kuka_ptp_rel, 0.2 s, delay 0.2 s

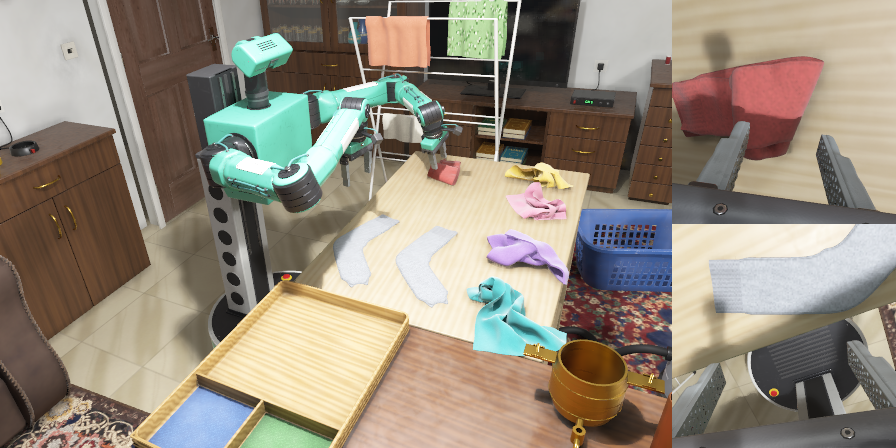R joints 99 26 -77 119 -74 101 -73, 421 -41 971, -1 0 -100, -19 -98 0, 100. L joints 92 58 -89 112 77 -104 39, 554 361 872, 8 32 -94, -21 -92 -33, 56. Torso joints 485. Base. Camera 1078 -1364 1668, -42 75 -51, 89 46 -7

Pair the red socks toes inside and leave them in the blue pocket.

L: PTP_REL {A1 -0.99, A2 -0.23, A3 -1.05, A4 -0.32, A5 -1.84, A6 1.14, A7 -0.65}
L: GRIP(52.7)
